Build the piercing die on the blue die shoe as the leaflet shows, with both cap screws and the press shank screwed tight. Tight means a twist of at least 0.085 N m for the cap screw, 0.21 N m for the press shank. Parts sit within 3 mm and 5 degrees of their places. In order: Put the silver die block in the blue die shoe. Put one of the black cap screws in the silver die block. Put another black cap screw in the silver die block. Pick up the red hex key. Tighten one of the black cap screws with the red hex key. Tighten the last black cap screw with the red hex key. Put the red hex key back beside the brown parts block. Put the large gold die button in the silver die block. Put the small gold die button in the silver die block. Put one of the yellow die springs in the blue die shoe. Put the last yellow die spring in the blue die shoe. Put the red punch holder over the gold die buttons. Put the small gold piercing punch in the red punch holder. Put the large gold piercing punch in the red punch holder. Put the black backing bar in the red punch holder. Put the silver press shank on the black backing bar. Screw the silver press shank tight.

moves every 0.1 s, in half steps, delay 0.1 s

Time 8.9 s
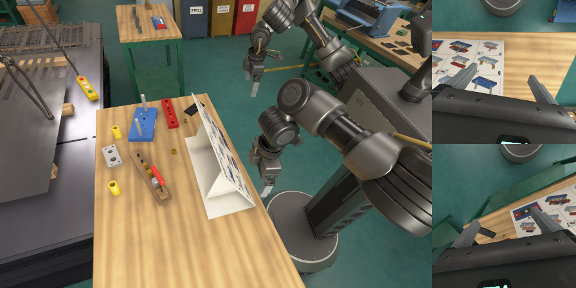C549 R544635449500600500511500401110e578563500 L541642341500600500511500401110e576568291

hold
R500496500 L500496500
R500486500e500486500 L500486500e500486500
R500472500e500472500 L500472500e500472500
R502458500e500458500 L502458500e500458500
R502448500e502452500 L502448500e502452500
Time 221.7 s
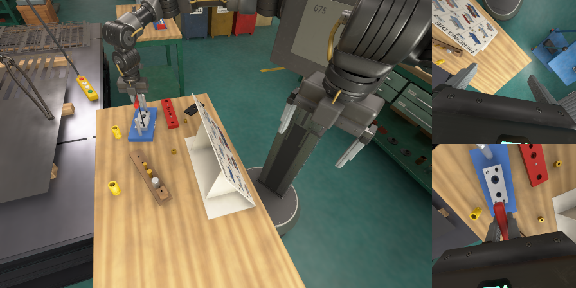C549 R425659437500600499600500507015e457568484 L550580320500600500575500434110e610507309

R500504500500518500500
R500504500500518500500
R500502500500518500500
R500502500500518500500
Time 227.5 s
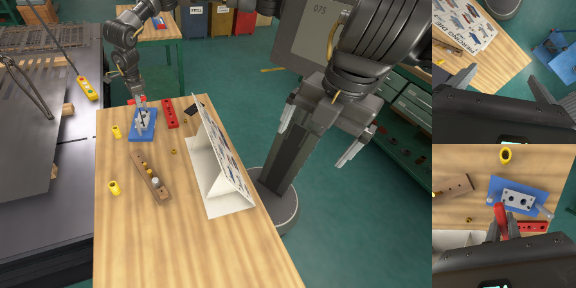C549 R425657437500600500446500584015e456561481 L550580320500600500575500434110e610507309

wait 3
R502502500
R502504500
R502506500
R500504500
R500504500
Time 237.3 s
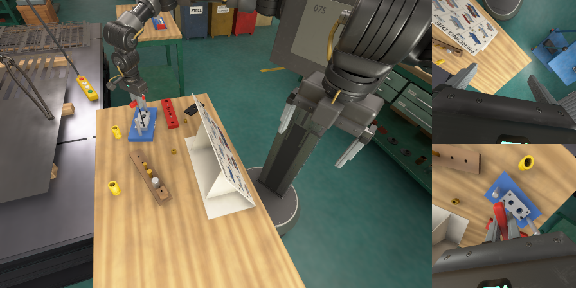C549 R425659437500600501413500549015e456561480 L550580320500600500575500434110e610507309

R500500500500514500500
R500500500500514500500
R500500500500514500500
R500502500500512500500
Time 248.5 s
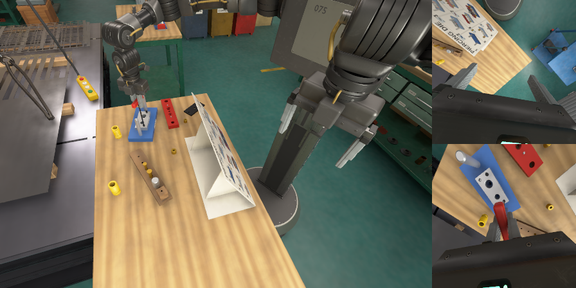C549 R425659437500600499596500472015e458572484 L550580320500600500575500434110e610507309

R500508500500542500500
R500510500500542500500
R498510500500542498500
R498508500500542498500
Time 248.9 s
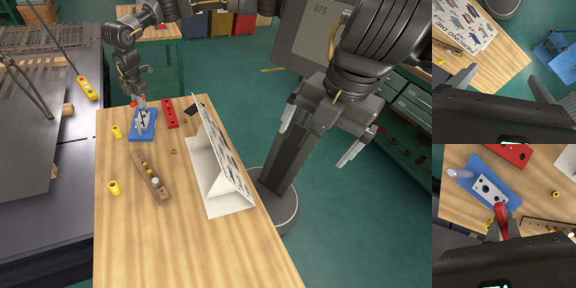C549 R425659437500600500585500447015e458573484 L550580320500600500575500434110e610507309

R500508500500542500500
R500508500500542500500
R500510500500542500500
R500508500500542500500
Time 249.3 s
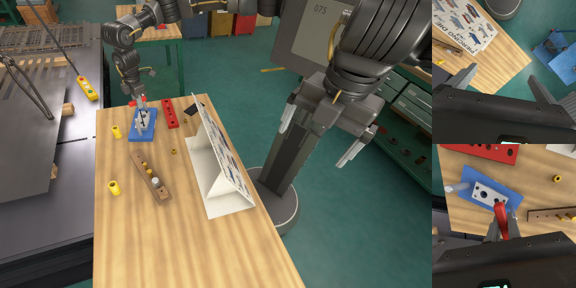C549 R425659437500600500567500426015e458574483 L550580320500600500575500434110e610507309

R500508500500542500500
R500508502498542500500
R500508502498542500500
R500510500500540500500
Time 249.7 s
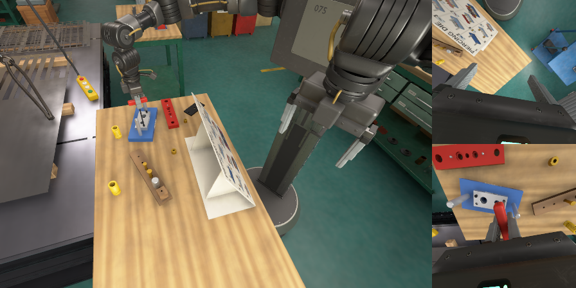C549 R425659437500600500544500410015e458575484 L550580320500600500575500434110e610507309

R500510500500542500500
R500506500500538500500
R500500502
R498498500500504498500
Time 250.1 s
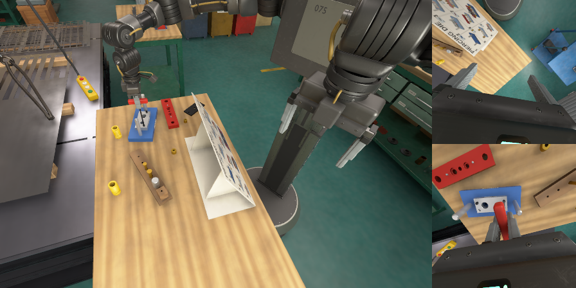C549 R425659437499600500520500402015e458575484 L550580320500600500575500434110e610507309

R498498500500494498500
R500498500500492500500
R502496500500494502500
R502494500
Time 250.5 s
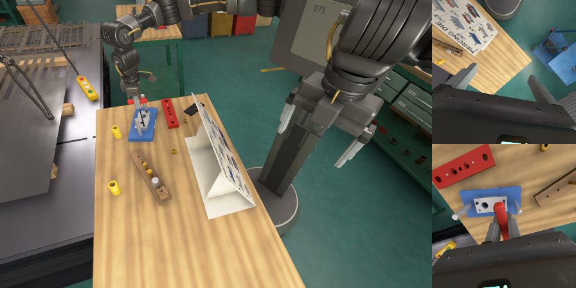C549 R425659437500600500523500403015e458575484 L550580320500600500575500434110e610507309

R502492500
R500492500
hold
R500498500
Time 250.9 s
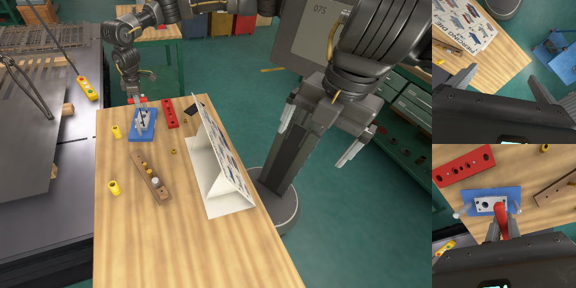C549 R425658437500600500524500403015e458575484 L550580320500600500575500434110e610507309

hold
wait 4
R500498500
R500498500500480500500e496484499
R500498500500444500500e493464497
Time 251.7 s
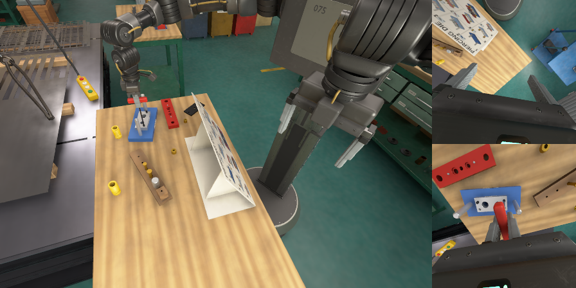C549 R425657437500600500524500403015e458575484 L550580320500600500575500434110e610507309

R500498500500412500500e493460497
R500498500500398500500
R500500500500398500500
R500500502500398500500
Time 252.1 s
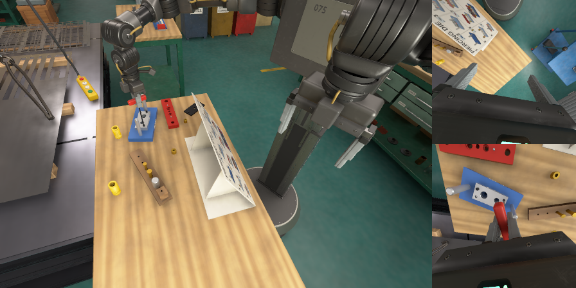C549 R425657437500600500572500431015e457569484 L550580320500600500575500434110e610507309

R500500500500398500500
R500500500500398500500e497486496
R502498500500400500500
R502498500500398500500
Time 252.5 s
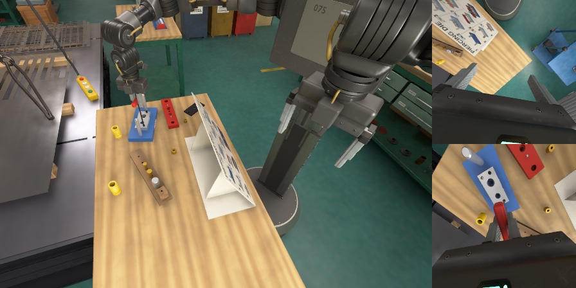C549 R425658437500600500600500492015e457567483 L550580320500600500575500434110e610507309

R500498500500398500500
R500500500500398500500
R500500502500398500500
R502500500500398502500
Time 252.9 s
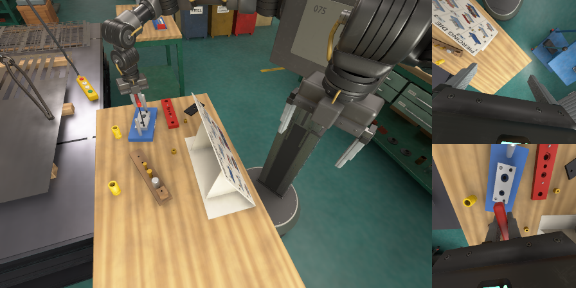C549 R425657437501600500583499556015e456565483 L550580320500600500575500434110e610507309

R504500499500396502500e497484496
R500498500500398500500
R500498500500398500500
R502500500500398500500
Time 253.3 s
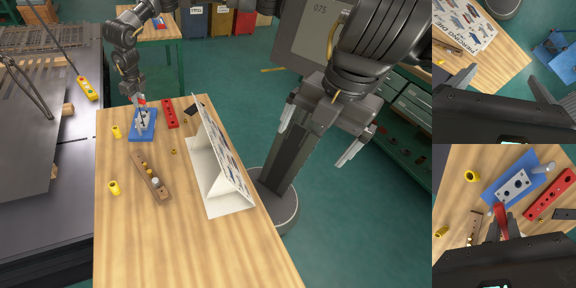C549 R425657437500600500528500596015e456563482 L550580320500600500575500434110e610507309

R502498500500398500500
R500498502500398500500
R500498500500398500500
R502500500500398500500
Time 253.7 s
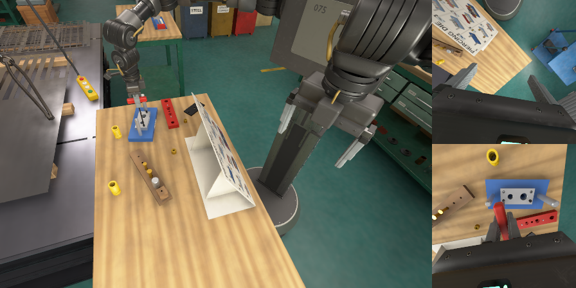C549 R425657437500600500462500592015e456561482 L550580320500600500575500434110e610507309

R502500500500398500500
R500500500500396500500
R500498500500398500500
R500498500500398500500
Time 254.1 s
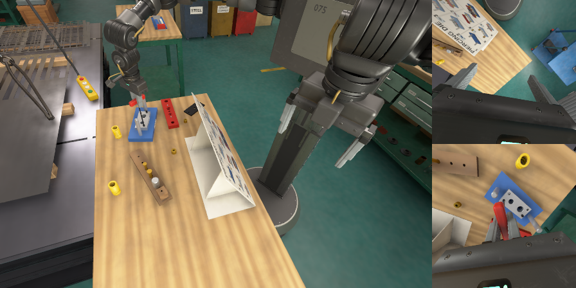C549 R425657437500600500412499547015e456560481 L550580320500600500575500434110e610507309

R500498500500398500500
R500498500500396500500
R502498500500416500500e497484494
R502498500500456500500
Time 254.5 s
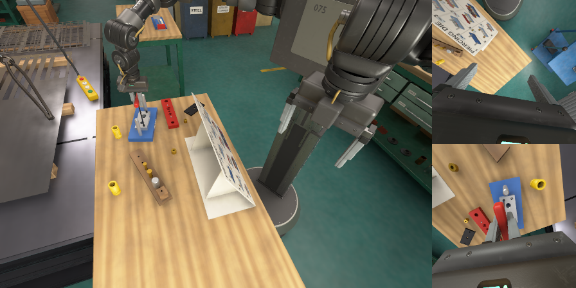C549 R425657437499600500402500481015e456558481 L550580320500600500575500434110e610507309

hold
R500500500500498500500
hold
hold
hold
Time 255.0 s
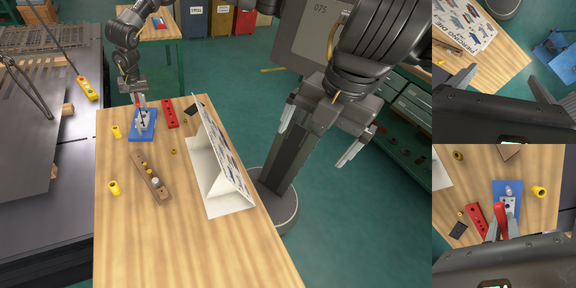C549 R425657437500600500405500470015e456556480 L550580320500600500575500434110e610507309

hold
R502502500
R500504500
R500506500
R500504500
R502504500
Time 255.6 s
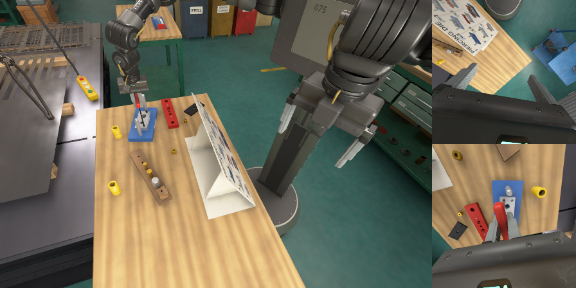C549 R425658437499600500405500470015e456557480 L550580320500600500575500434110e610507309

R500504500
hold
hold
R500506500
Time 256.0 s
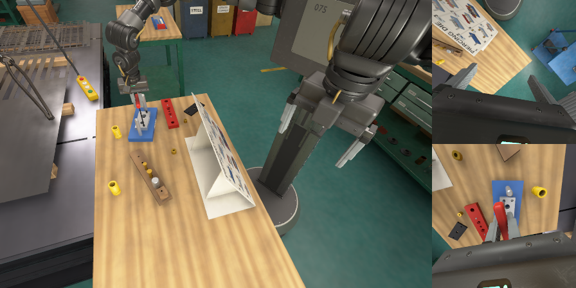C549 R425658437499600500405499470015e456557479 L550580320500600500575500434110e610507309

hold
hold
R498500500
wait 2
R500500500
hold
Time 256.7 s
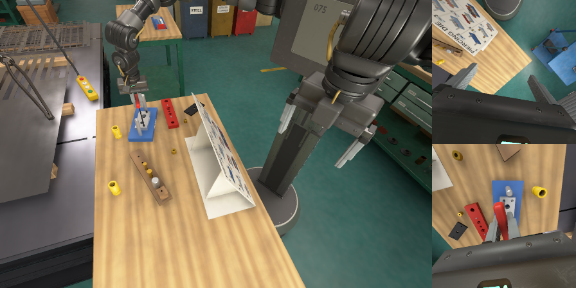C549 R425658437500600500405500470015e456557479 L550580320500600500575500434110e610507309

hold
R500502500
R500504500
hold
R500504500500504500500
R500504500500510500500
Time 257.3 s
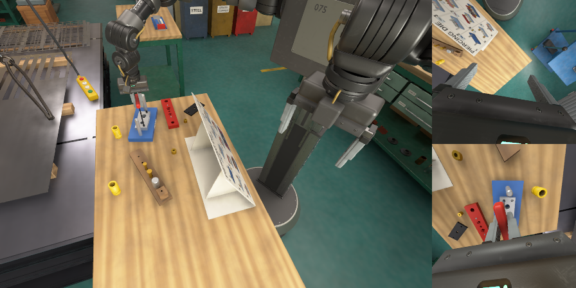C549 R425658437499600500405500470015e456557479 L550580320500600500575500434110e610507309

R500504500500516500500
R500504500500518500500
R500504500500518500500
R500504500500518500500
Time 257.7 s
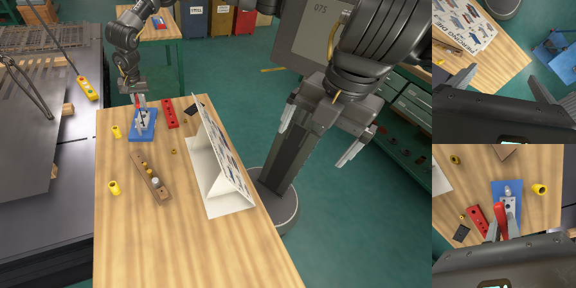C549 R425658437499600500402500478015e456557479 L550580320500600500575500434110e610507309

R500504500500518500500
R500504500500518500500
R500504502498518500500
R500504502498520500500
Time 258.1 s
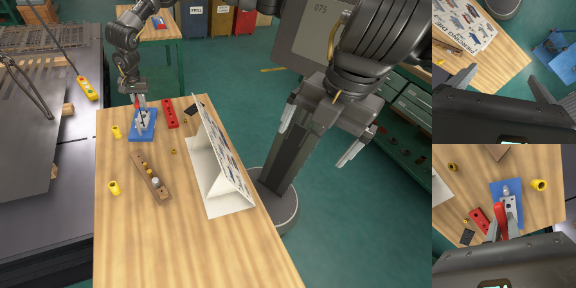C549 R425658437499600501401499490015e456558479 L550580320500600500575500434110e610507309

R500502500500520500500
R500504500500518500500
R500504500500518500500
R500504500500518500500
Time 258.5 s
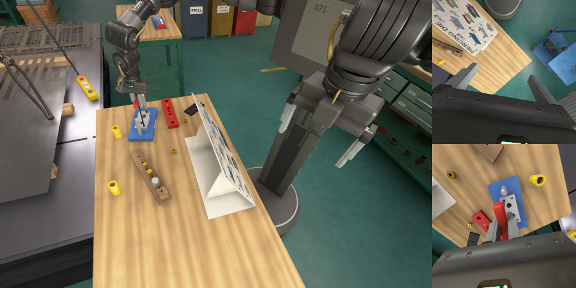C549 R425658437499600501400499502015e456558480 L550580321500600500575500434110e610507309

R500504500500520500500
R500504500500518500500
R500504502498518500500
R500504502498518500500
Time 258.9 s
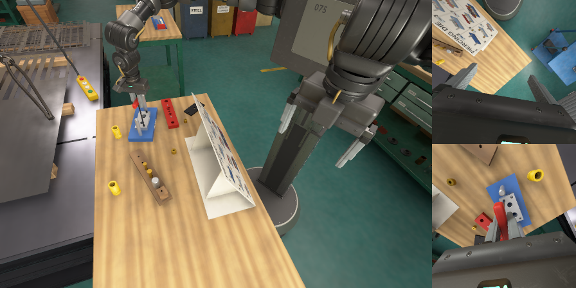C549 R425658437499600501401499515015e456559480 L550580320500600500575500434110e610507309

R498504500500518498500
R498502500500520498500
R500504500500520500500
R500504500500518500500
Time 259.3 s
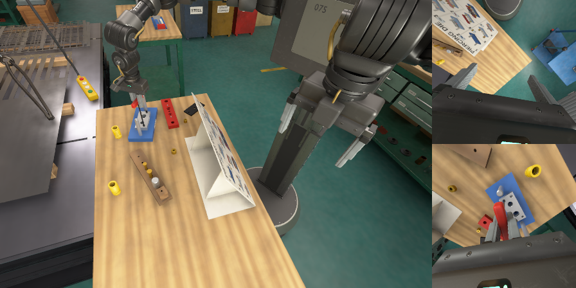C549 R425658437500600500404500526015e456559480 L550580321500600500575500434110e610507309

R500504500500518500500
R500504500500518500500
R500502500500518500500
R500504500500518500500
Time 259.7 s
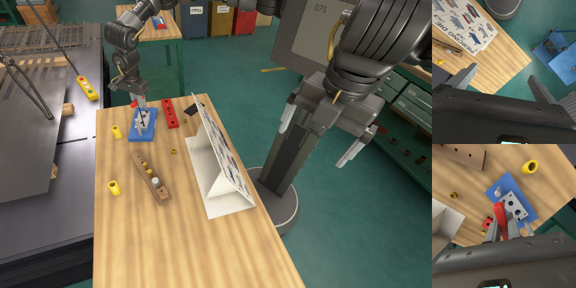C549 R425658437500600501408500538015e456560480 L550580320500600500575500434110e610507309

R500504502498518500500
R500504502498518500500
R500504500500518500500
R500502500500520500500
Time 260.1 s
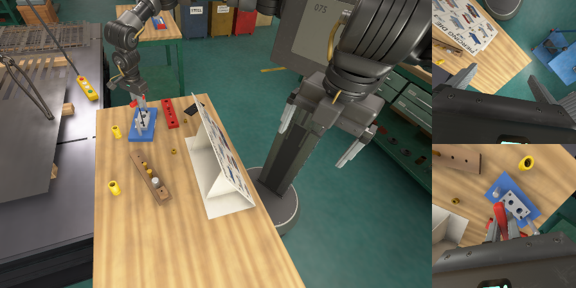C549 R425658437500600500413500549015e456560481 L550580320500600500575500434110e610507309

R500504500500520500500
R500504500500518500500
R500504500500518500500
R500504500500518500500
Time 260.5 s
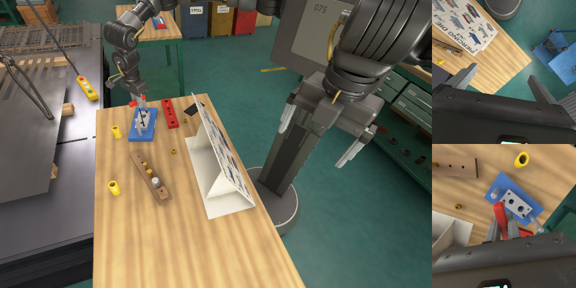C549 R425658437500600500420500559015e456561481 L550580320500600500575500434110e610507309

R500502502498520500500
R500504500500518500500
R500504500500518500500
R500504500500518500500
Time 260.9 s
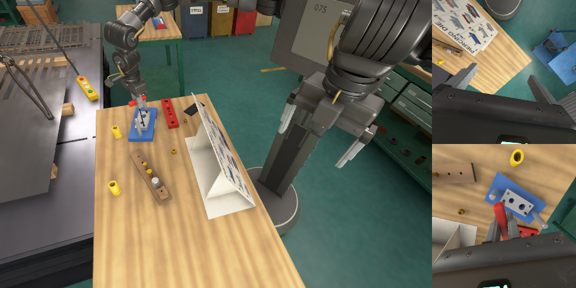C549 R425658437500600500427500569015e456561481 L550580320500600500575500434110e610507309

R500504500500518500500
R500502500500518500500
R500502500500518500500
R500504502498520500500
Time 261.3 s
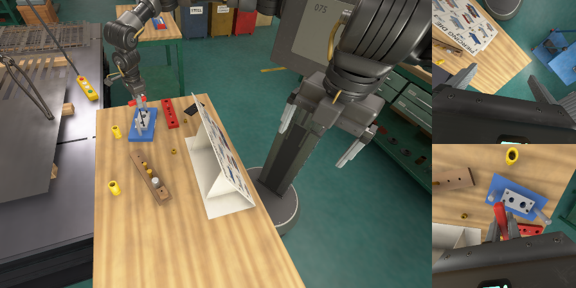C549 R425658437499600501436499577015e456562481 L550580320500600500575500434110e610507309

R500504502498520500500
R500504500500518500500
R500504500500518500500
R500502500500518500500
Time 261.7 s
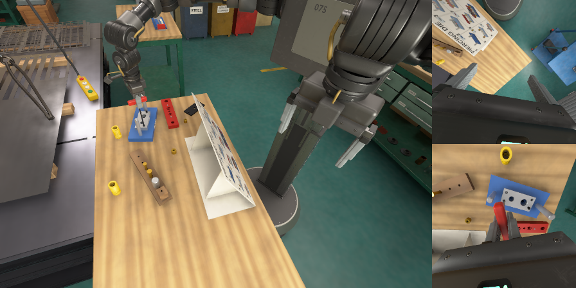C549 R425658437499600500446500584015e456562482 L550580320500600500575500434110e610507309

R498504500500518498500
R498504500500518498500
R500504500500518500500
R502504500500518502500
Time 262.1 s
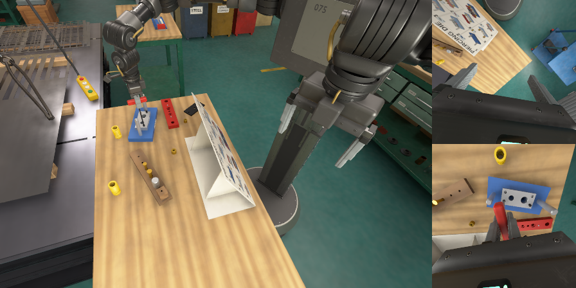C549 R425658437500600500457500590015e456563481 L550580320500600500575500434110e610507309

R500502500500518500500
R500504500500518500500
R500504500500518500500
R500504500500518500500
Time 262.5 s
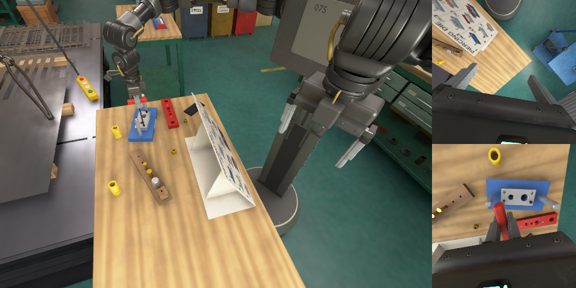C549 R425658437500600500468500595015e456563482 L550580320500600500575500434110e610507309

R500504500500518500500
R500502500500518500500
R500504500500518500500
R500504500500518500500
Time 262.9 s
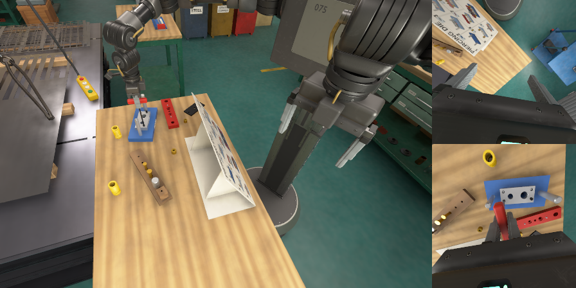C549 R425658437500600500480500598015e456564482 L550580320500600500575500434110e610507309

R500504500500518500500
R500502500500518500500
R500502500500514500500
R500502500500508500500
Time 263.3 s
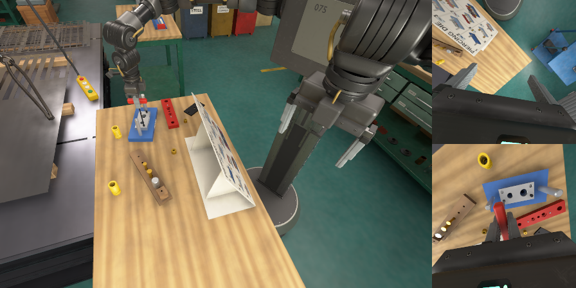C549 R425658437500600500492500600015e456564482 L550580320500600500575500434110e610507309

hold
hold
hold
R500504500
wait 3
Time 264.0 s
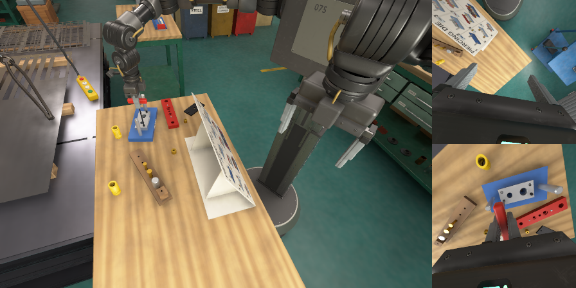C549 R425658437500600500496500600015e456564482 L550580320500600500575500434110e610507309

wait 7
R500506500
hold
hold
R500508500
R500508500500504500500
R500508500500524500500
R500508500500546500500
R498508500500560498500
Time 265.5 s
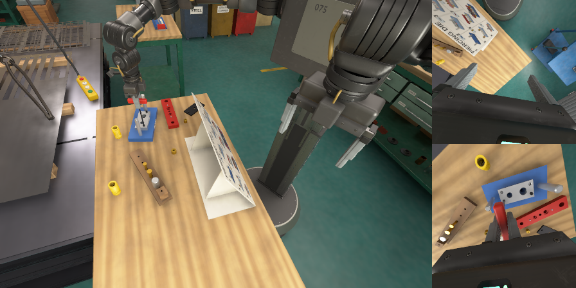C549 R425658437499600500501500600015e456565482 L550580320500600500575500434110e610507309

R498508502498564498500
R500508502498564500500
R500508500500566500500
R500508500500566500500
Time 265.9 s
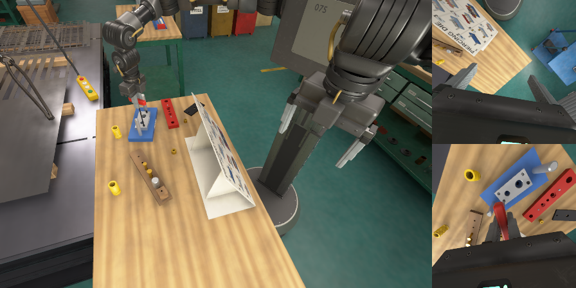C549 R425658437500600500540500592015e457566483 L550580320500600500575500434110e610507309

R498508500500566498500
R500508500500564500500
R500508500500564500500
R500508500500564500500
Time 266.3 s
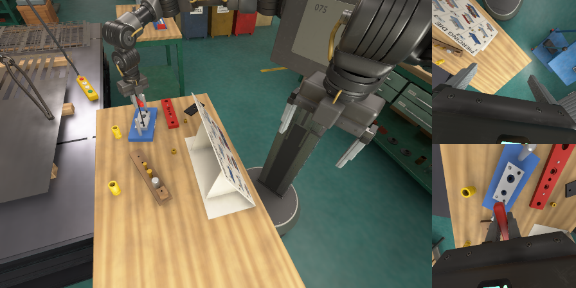C549 R425658437500600500575500566015e457568483 L550580320500600500575500434110e610507309

R498508502498566498500
R498508502498566498500
R500508500500564500500
R500508500500564500500
